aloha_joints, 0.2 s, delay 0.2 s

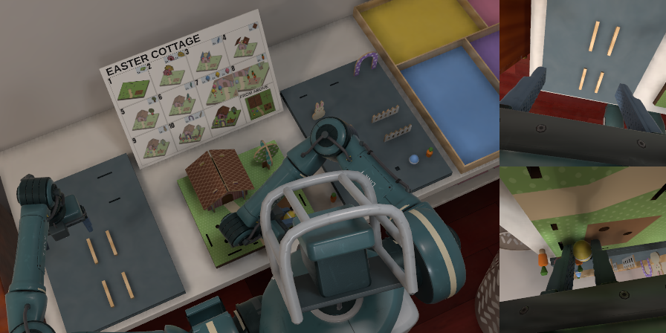R joints 89 -6 -122 95 -95 105 -1, 358 -75 34, 17 -71 -68, 97 23 0, 22. L joints 127 68 -124 93 -77 90 21, 451 419 216, 0 0 -100, 1 -100 0, 90. Torso joints 375. Base. Camera -272 242 1614, 45 -16 -88, -41 -91 -4
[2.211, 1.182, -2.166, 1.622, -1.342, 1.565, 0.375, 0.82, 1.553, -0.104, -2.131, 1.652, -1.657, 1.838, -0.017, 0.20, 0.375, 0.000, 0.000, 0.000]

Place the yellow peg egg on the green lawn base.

[2.214, 1.181, -2.164, 1.621, -1.341, 1.570, 0.375, 0.82, 1.640, -0.116, -2.142, 1.691, -1.581, 1.802, -0.009, 0.00, 0.374, 0.000, 0.000, 0.000]
